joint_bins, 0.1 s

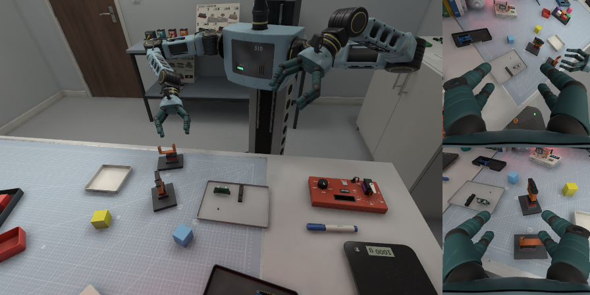R joints 84 61 -93 122 -129 32 -50, 536 -83 157, 63 57 -53, 66 -75 -1, 75, tips 19 -46 131, 19 46 131, -19 45 131, -19 -46 131. L joints 79 100 -45 133 -74 64 -58, 428 282 339, 68 -34 -64, -23 -94 26, 72, tips 19 43 131, 19 -45 131, -19 -45 131, -19 45 131. Torso joints 589. Base. Camera 978 471 616, -62 -48 -63, -57 82 -6

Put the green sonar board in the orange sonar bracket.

134 140 130 129 153 129 106 171 128 128 128 128 128 128 128 129 129 128 128 128 122 113 124 117 123 123 111 117 128 125 128 128 130 128 128 130 128 128 126 128 128 128 128 128
